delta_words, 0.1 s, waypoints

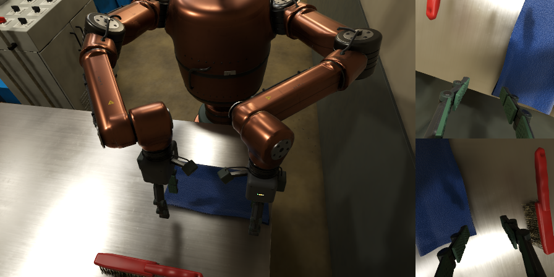R -146 659 316, -3 98 -17, -18 -17 -97, 69. L 82 662 267, -3 98 -17, 18 17 97, 68. Camera 759, -5 78 62, 100 6 0

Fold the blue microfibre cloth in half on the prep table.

R right 1 up 22 away 13 tipaway 4 tipright 1 open 10 L right 3 up 23 away 13 tipaway 4 tipright 1 open 11
